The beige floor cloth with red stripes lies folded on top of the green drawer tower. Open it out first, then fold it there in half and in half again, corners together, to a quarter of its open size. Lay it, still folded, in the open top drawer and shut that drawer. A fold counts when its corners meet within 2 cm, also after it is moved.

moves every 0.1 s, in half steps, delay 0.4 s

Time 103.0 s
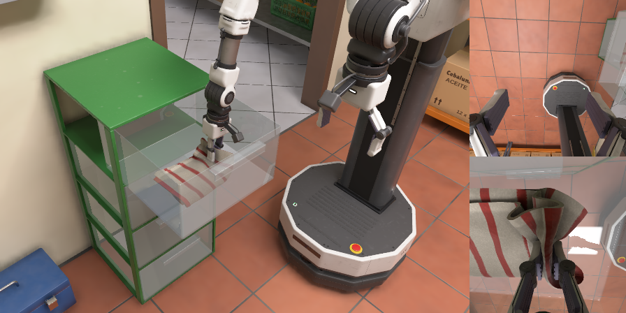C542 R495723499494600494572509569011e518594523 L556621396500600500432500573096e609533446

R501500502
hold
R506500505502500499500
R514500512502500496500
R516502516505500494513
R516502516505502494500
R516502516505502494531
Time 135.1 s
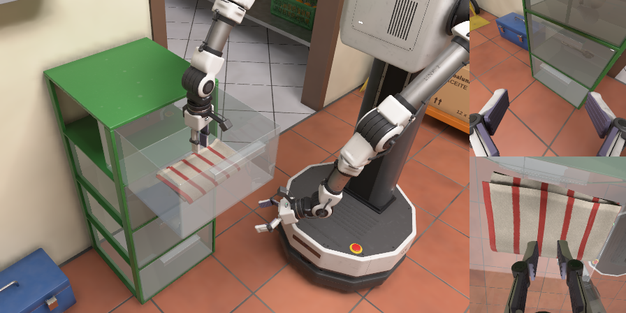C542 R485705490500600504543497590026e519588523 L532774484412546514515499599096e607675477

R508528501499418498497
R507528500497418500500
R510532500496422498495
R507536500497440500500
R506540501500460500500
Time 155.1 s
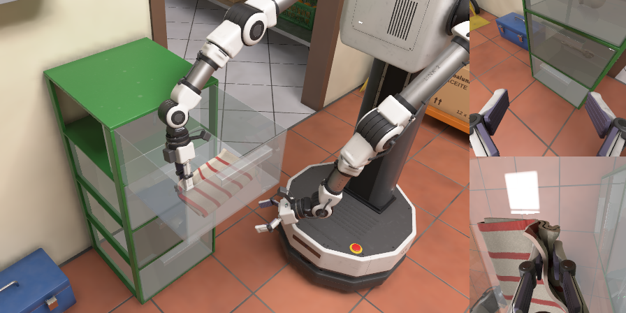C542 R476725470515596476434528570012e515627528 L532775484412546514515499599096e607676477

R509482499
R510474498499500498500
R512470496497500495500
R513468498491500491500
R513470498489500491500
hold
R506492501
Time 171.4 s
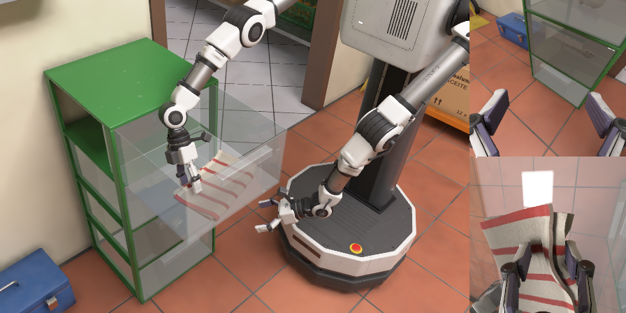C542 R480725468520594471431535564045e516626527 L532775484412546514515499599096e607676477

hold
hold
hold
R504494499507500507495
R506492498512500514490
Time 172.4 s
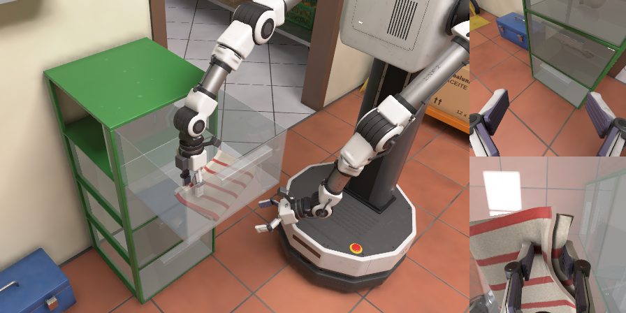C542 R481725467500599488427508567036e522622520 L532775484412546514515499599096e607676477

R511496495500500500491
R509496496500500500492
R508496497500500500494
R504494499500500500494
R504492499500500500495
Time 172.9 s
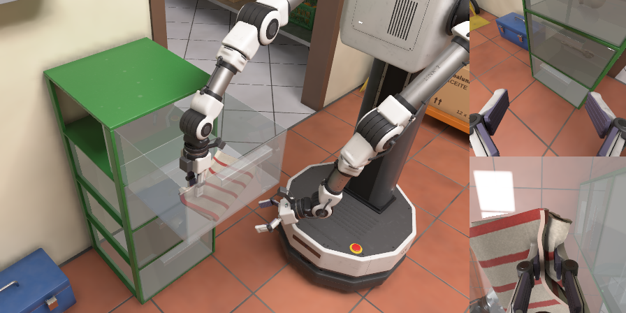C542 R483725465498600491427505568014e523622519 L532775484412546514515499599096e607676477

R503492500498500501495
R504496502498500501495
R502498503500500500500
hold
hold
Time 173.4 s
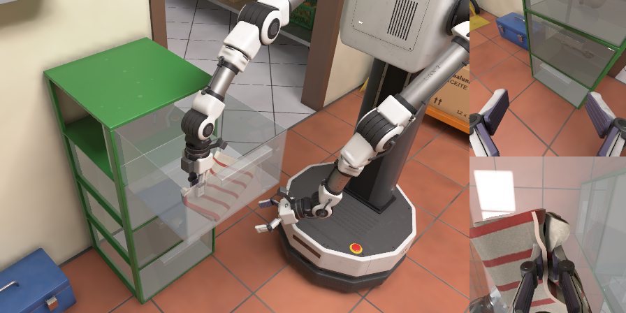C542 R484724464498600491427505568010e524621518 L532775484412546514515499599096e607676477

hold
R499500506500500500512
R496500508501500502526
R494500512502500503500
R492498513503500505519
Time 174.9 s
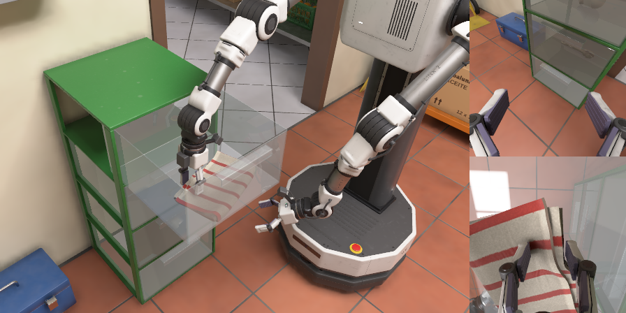C542 R479721468497600491426504568044e521617520 L532775484412545514515499599096e607676477

R504498502
hold
hold
hold
Re500510500 Le495500496
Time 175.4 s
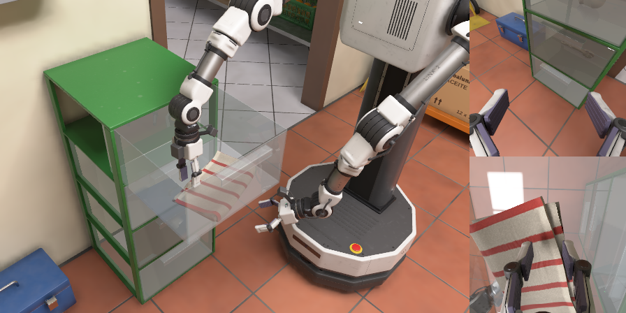C542 R478718469504599484427513567040e518614522 L532775484412546514515499599096e607676477

R504496502e500510500 Le483496490
Re500508500 L500494500e474492484
Re500508500 Le470492482
R503496500e500510500 Le469494483
Re500510500 Le469496483
Re500512500 Le468496486
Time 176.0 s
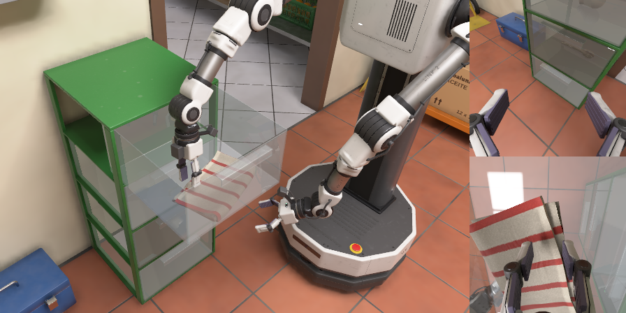C542 R478718469504599484427513567040e518613522 L532774484412546514515499599096e604674475

Re500512500 Le471498486
Re501514502 Le473500489
Re501516502 Le476502490
Re501516502 L501498502e477502494
Re501518502 Le477502494
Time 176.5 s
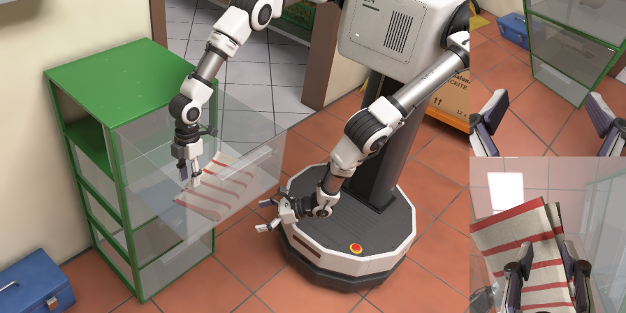C542 R478718469504599484427513567040e518613522 L532774484412546514515500599096e595672471

Re501518502 Le482504495
R503498500e501516502 L500500500e488504496
Le493506500
R504500502
hold
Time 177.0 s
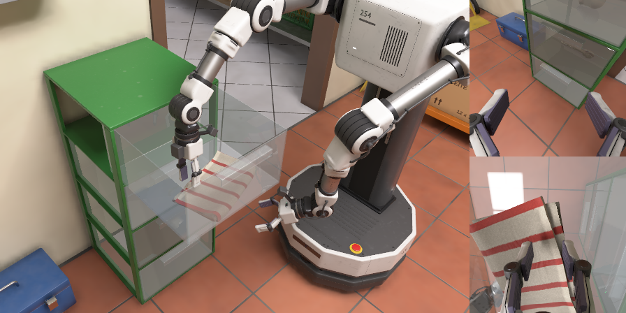C542 R478718469503599484427513567040e519614522 L532774484412546514515500599096e590672470

hold
hold
hold
R490508500492486489500
R481516497485474479497
R478526496484470477500
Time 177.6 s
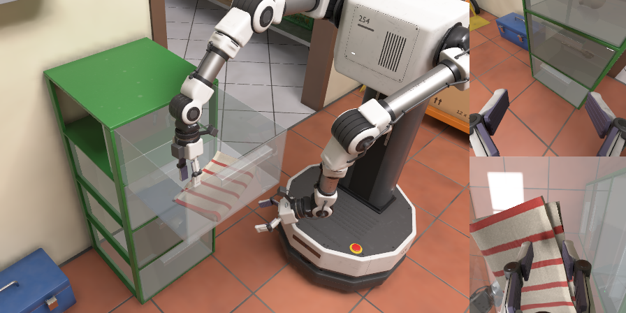C542 R478718469504599484427513567040e519615523 L532774484412546514515499599096e587672469

R482528495486476480500
R492526499490486490500
R503524500495494496500
R506520501
R506516501
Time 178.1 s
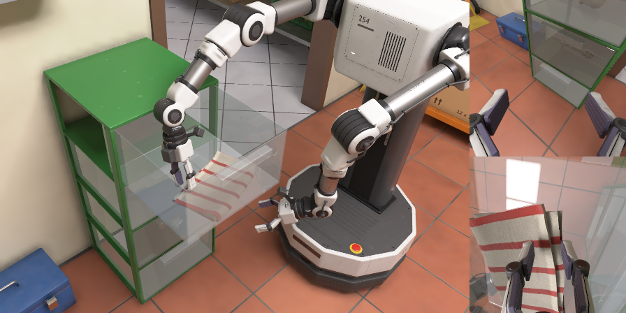C542 R474723468522595478419530551037e513632527 L532774484412546514515499599096e587672469

R503508500
hold
hold
hold
R507506500500500500495
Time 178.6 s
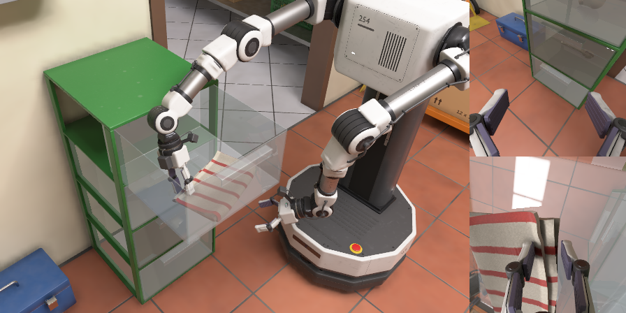C542 R474727468524594476419533548037e513639528 L532774484412545514515500599096e588672469

R509508499499500498491
R510508498
R510510498500500500500
R512504496506500513500
R513500498514500524494
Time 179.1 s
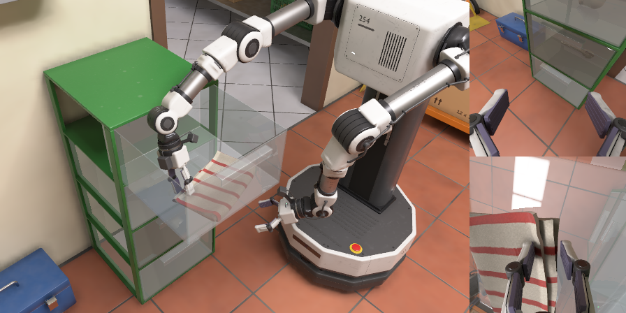C542 R474727468524594476419533548029e513640528 L532774484412545514515500599096e588672469

R515496497516500530500
R512492496516500530490
R512492496514500524490
R512494496510500518493
R512494496506500508493 L502498499
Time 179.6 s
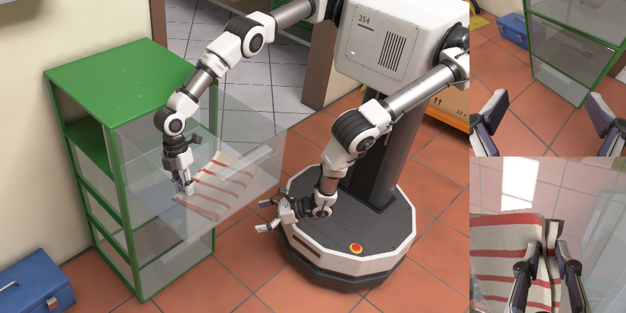C542 R475727467514597482416521550023e515634525 L532774484412546514515499599096e588672469

R510494498502500503495
R506492498501500502495
R504490499500500500495 L501498502
R507486500
R509484499
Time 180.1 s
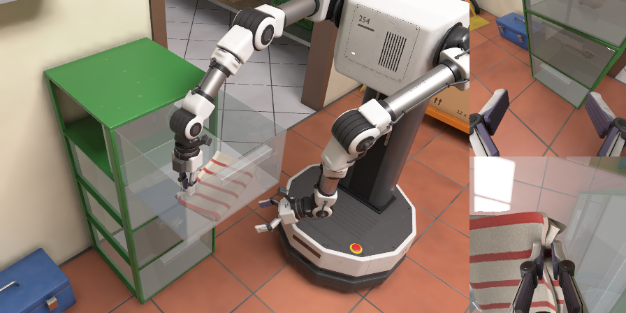C542 R477725466499600491414504551010e521626520 L532774484412546514516499599096e588672469

R512486496
R515490494
R517496493
R515502494
R510508498
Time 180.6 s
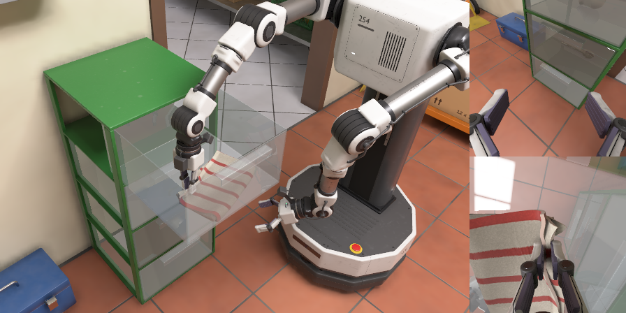C542 R479722465499600491414504551009e522623519 L532774484412546514515499599096e587672469

R506512501
R503510500
R501510502
hold
hold
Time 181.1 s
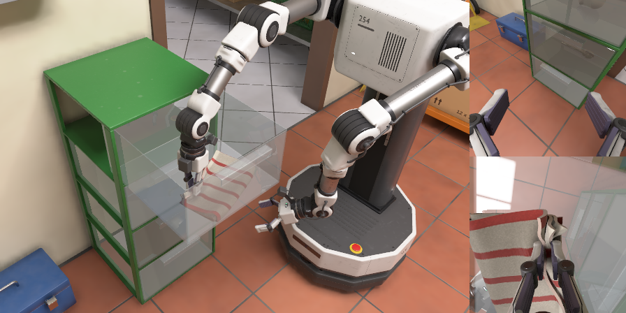C542 R481724464499600491414504551009e523623518 L532774484412546514515499599096e587672469

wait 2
R504504502
R504498502
R506492501
R510492498
R515494494
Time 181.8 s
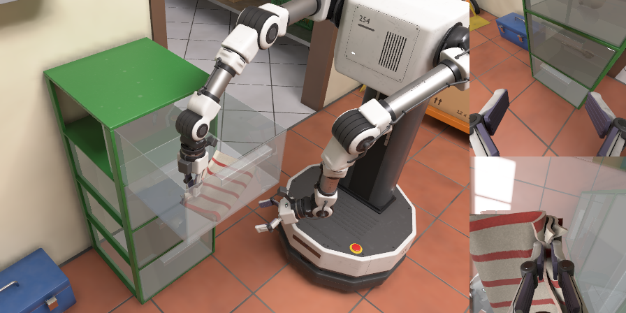C542 R481724463499600491414504551009e523624518 L532774484412545514515499599096e588672469

R517496493
R515498494
R510504498
R504510499
R503508500
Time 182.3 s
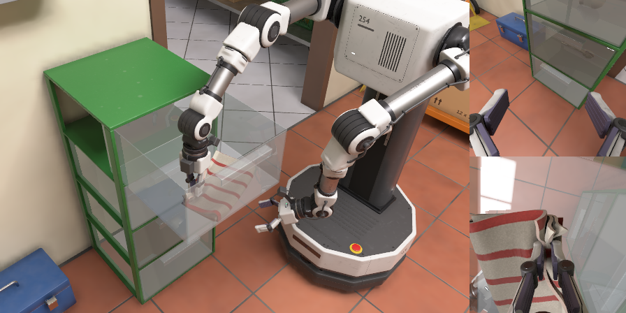C542 R483723463499600491414504551009e524622517 L532774484412546514515499599096e588672469

hold
hold
hold
R501492502
R501482502
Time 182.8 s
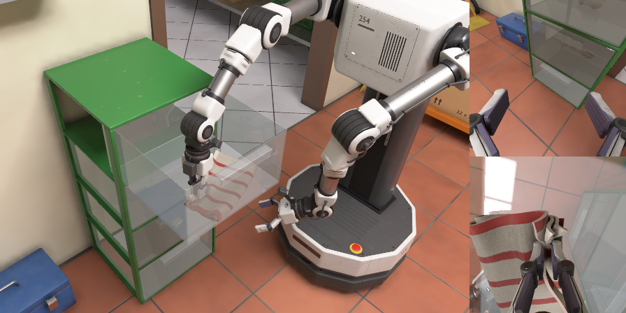C542 R484724462499600491414504551009e525623517 L532774484412545514515499599096e588672469

R503476500
R504476502
R509480499
R511486495
R517496493
R517502493
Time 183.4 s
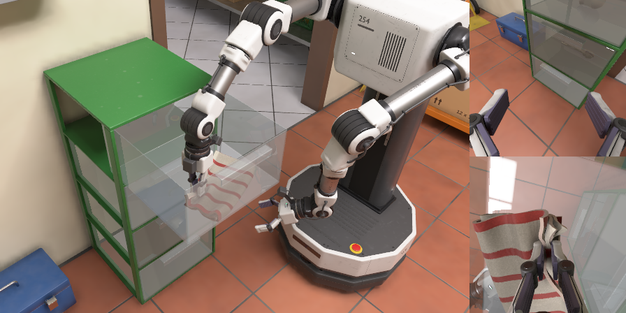C542 R484721462499600491414504551009e525620517 L532774484412546514515499599096e588672469

R512512496
R504518499
R503522500
R501520502
R504514502
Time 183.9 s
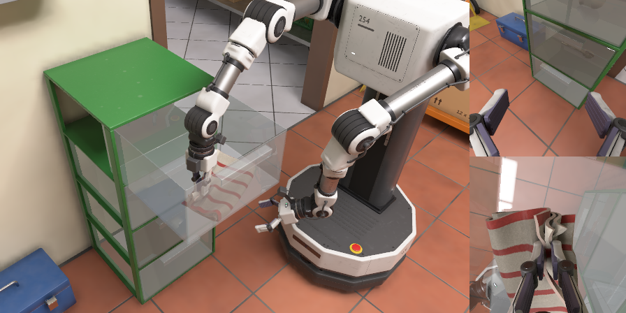C542 R487720460499600491414504551009e527619515 L532774484412545514515499599096e587672469

hold
hold
R501504502
hold
hold
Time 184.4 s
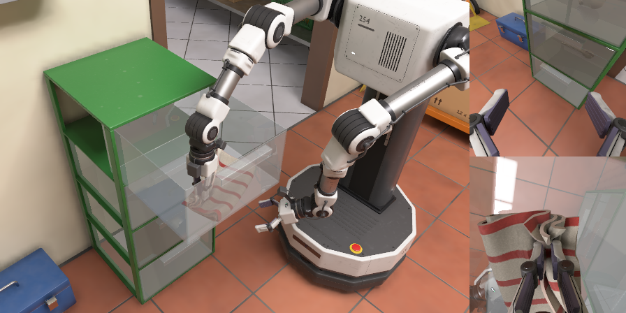C542 R487724460499600491414504551009e527622515 L532774484412545514515499599096e587672469

hold
R502492503495500493500
R501482504492500486500
R496478505488500479500
R492478506484500474500
R493486507482500471500
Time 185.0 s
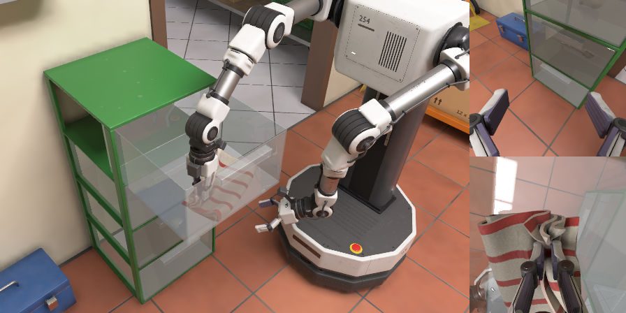C542 R487724460499600491414504551009e526622516 L532774484412545514515499599096e588672469

R493494507482500471500
R496498505487500482500
hold
hold
hold
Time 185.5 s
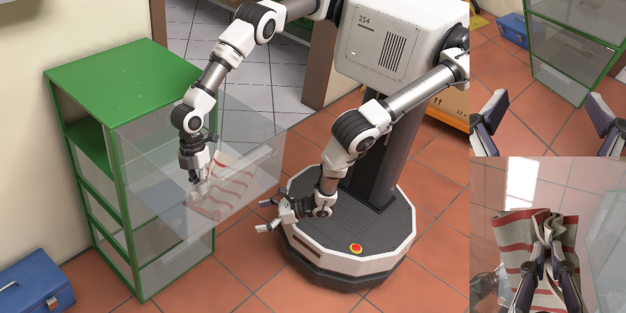C542 R486720461520596479417528549009e518624522 L532774484412546514515499599096e587672469

hold
R496506505
R493514507
R491518509
R491516509502500503500
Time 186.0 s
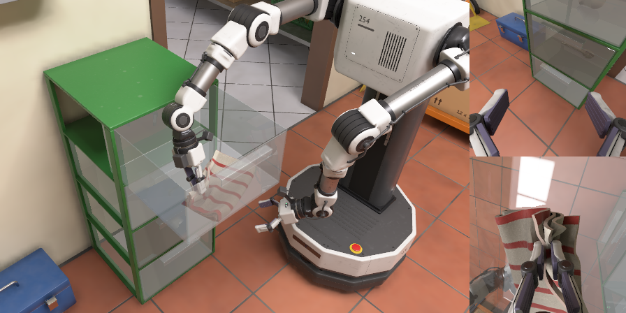C542 R485720461525594475419534547009e517625523 L532774484412546514515499599096e587672469

R490514507506500508500
R493510505506500513500
R496508505509500516500
R496506505512500521510
R498504504514500524507
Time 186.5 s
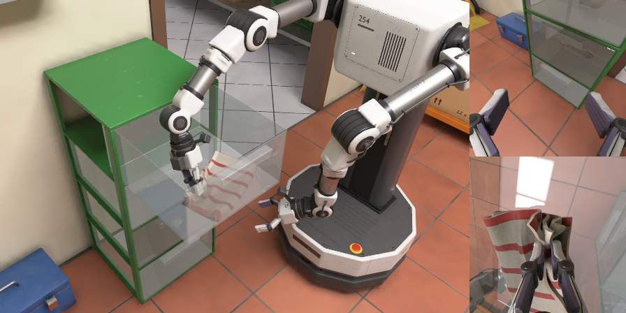C542 R482724463524594476418533548009e516629523 L532774484412546514515499599096e587672469

R500502503516500526516
R499500506517500527500
R496498505518500529519
R496498505519500531500
R498498504518500529500
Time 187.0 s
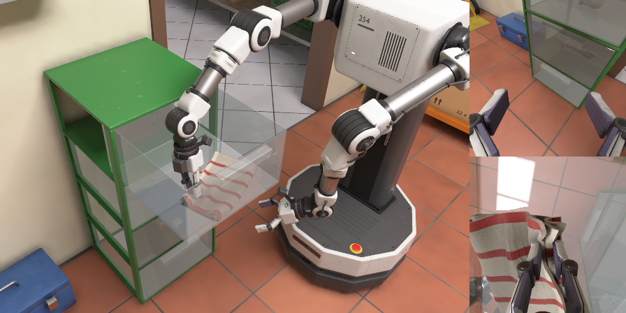C542 R481725464508599485415515550016e520626520 L532774484412545514515499599096e588672469

R500498503511500519500
hold
hold
R498502504499500498500
R493502507497500495500
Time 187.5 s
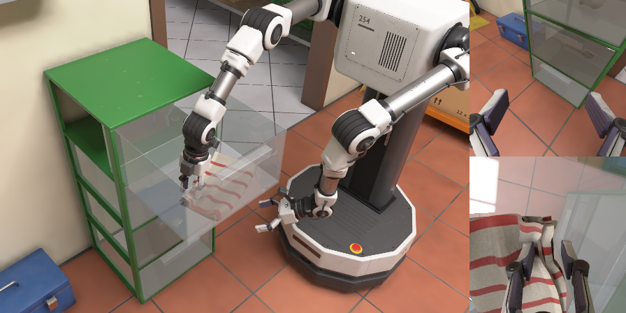C542 R479725464484599500414487550036e527623515 L532774484412545514515499599096e588672469

R488502511494500492500
R483504514493500490500
R480504517493500490500
R479504519495500489500
R479504519496500491500
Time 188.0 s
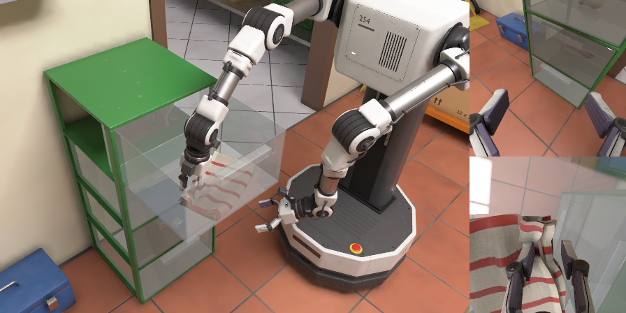C542 R478724465486599499414488550036e525623516 L532774484412545514515499599096e588672469

R478502518495500493500
R483502514
R490502510499502498500
R495500506
R500500503
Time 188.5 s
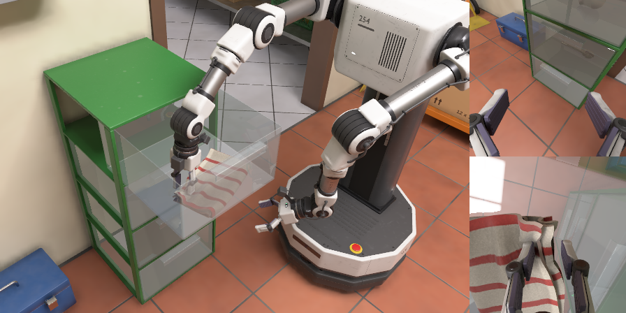C542 R473725469495600493414499550036e519626521 L532774484412546514515499599096e588672469

hold
hold
R501496502
R501494502
R501494504
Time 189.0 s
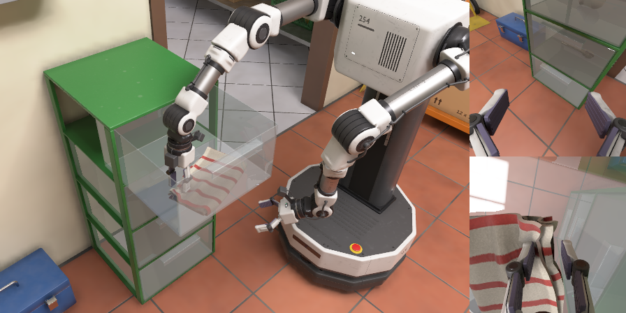C542 R470725471496600492414501551036e518626522 L532774484412546514515499599096e588672469

R497496507
R493498515
R488498521
R486498522
R488498518
R495500511
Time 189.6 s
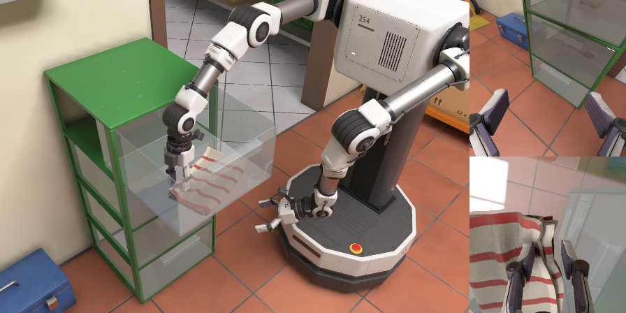C542 R470724471496600492414500551036e517625523 L532774484412546514515499599096e588672469

hold
hold
hold
R504496502508500511500
R506492501514500524500
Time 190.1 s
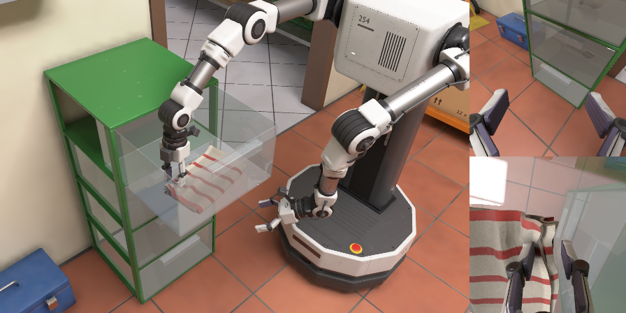C542 R467724475496600492414500551036e515624525 L532774484412546514515499599096e588672469

R508490497519498531500
R508490497520498532500
R508492497520500532500
R508492497517500532496
R509494496515500529500
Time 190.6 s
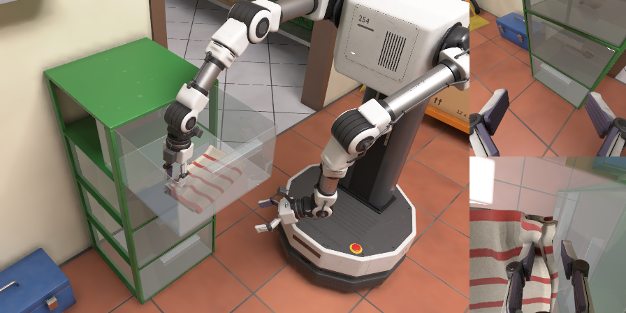C542 R467723475483599500415485550036e519621521 L532774484412545514515499599096e587672469

R509496496513500522488
R510500498508500514500
R510502498503500505491
R510502498
R509502496500500500493
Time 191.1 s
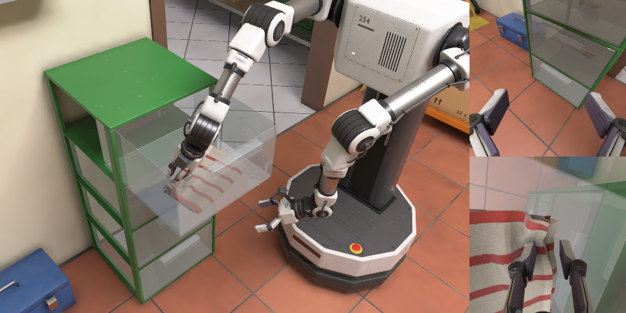C542 R469722474459590514422457546023e528622514 L532774484412545514515499599096e587672469

R509504496
R508504497
R506502498
hold
hold
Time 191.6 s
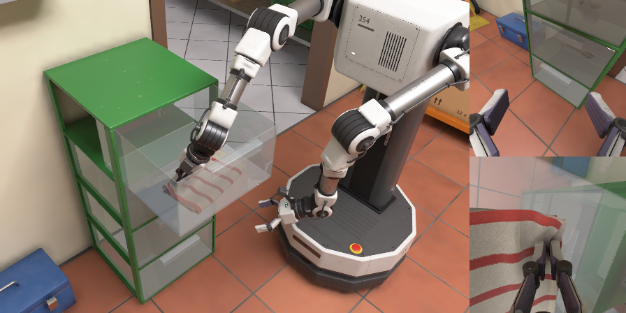C542 R471723473457589516423455545005e530623513 L532774484412546514515499599096e587672469

R502498503
hold
hold
hold
R500500503492500486500
R498502504484500474500
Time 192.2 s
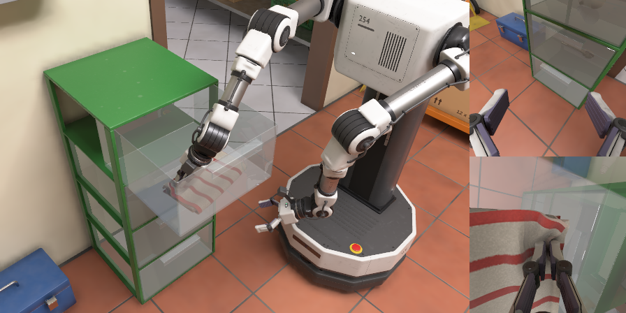C542 R472724472457589516423455545005e530623513 L532774484412546514515499599096e588672469

R496502505480500468500
R496504505479500466500
R498504504479500466500
R498506504480500465500
R498508504482500467500
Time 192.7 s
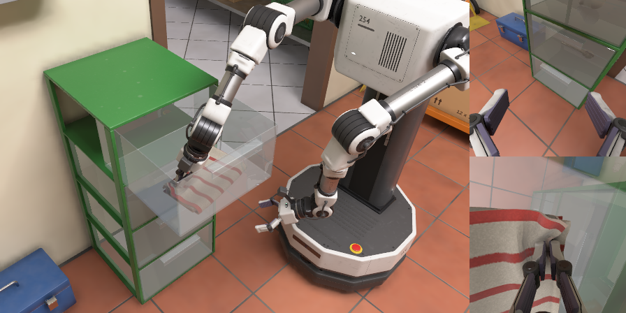C542 R471724473470595508418470548005e526621516 L532774484412545514515499599096e588672469

R498508504481500469500
R498508504482500471500
R498508504483500473500
R500508503486500476500
R500510503487500478500
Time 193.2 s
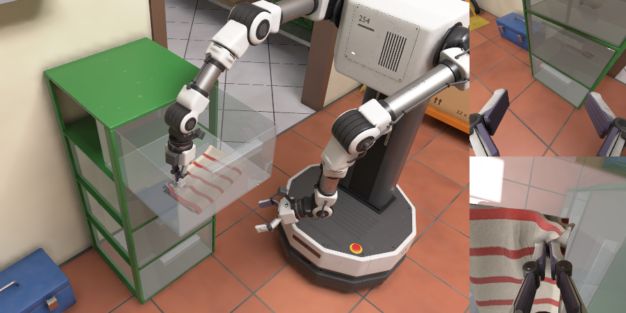C542 R470725473496600493414501551005e518624523 L532774484412546514515499599096e588672469

hold
R504508502497500495500
hold
hold
R506506501499500496500
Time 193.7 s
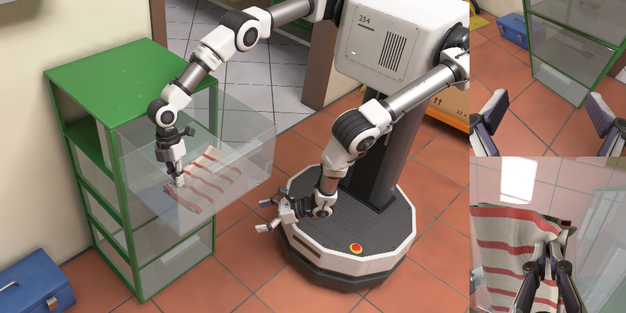C542 R469726474518596480417526549006e511632529 L532774484412546514515500599096e588672469

R510504500498500494507
R512502499498500494500
R512502499498500497514
R512502499
R512502499502500499506
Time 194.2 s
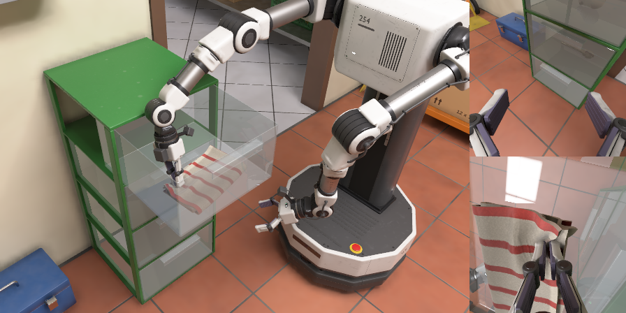C542 R469725474521595478417529548005e510634530 L532774484412546514515499599096e588672469

R513502498503500500500
R513502498503500505507
R513502498505500507500
R513502498506500508505
R513502498506500508500
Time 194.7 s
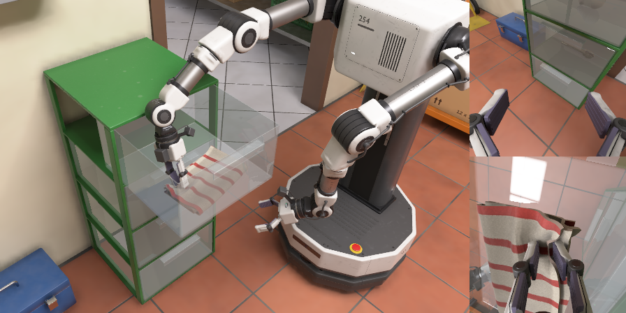C542 R470725473522595477418531548024e510633530 L532774484412546514515499599096e588672469

R513502498506500508506
hold
hold
R506502501503500500497
hold
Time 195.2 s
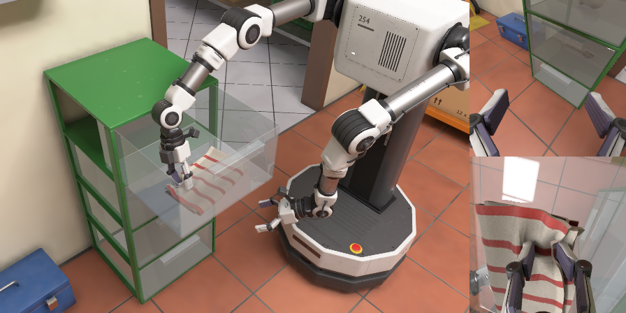C542 R473725472515597480416523549043e513628527 L532774484412546514515499599096e587672469

R506500501
hold
hold
hold
hold
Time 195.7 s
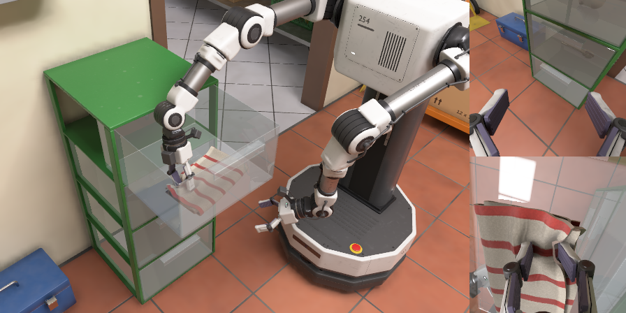C542 R473725471514597482416522549041e513628527 L532774484412546514515499599096e587672469

R507502500501500502500
R510504498502500503507
R512504496503500505500
R512504496503500505508
R510504498
R510504498502500503505
R510504498503500505500
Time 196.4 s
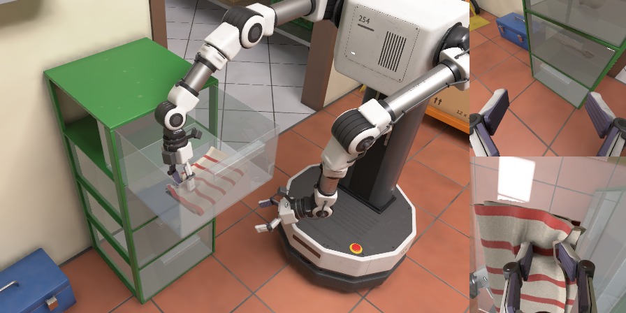C542 R474726471513598482415520549049e514627526 L532774484412546514515500599096e588672469

R512504496503500505506
R512504496
R510504498504500502505
R510506498
R510506498502500503505
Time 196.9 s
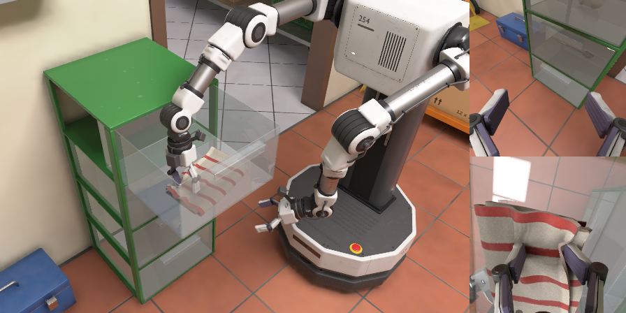C542 R476726470509598484415516550064e516626524 L532774484412546514515499599096e588672469

hold
hold
hold
R501498504
R499498506500500500491
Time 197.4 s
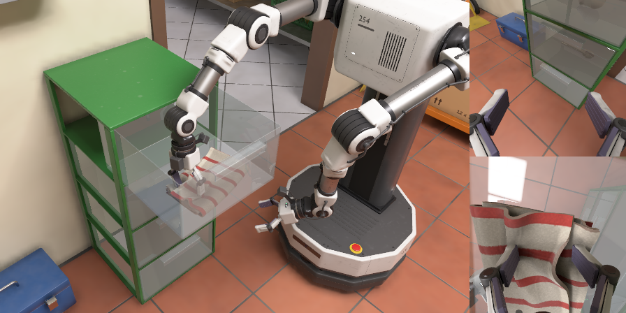C542 R478728469507599486414513550078e518626522 L532774484412546514515499599096e588672469

R496496505499500498500
R496496505498500497490
R495496506498500497494
R495496506499500498490
R495496506498500497500
